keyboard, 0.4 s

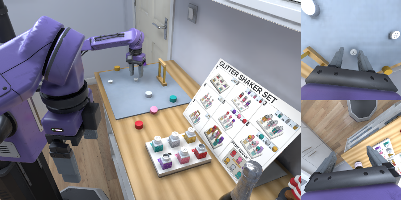R -131 330 280, 0 100 0, 9 0 100, 94. L -74 593 1062, 0 100 -2, -90 1 43, 45. Base. Camera 654, 0 59 81, 100 -1 0

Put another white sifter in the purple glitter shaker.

L> a2 f3 w4
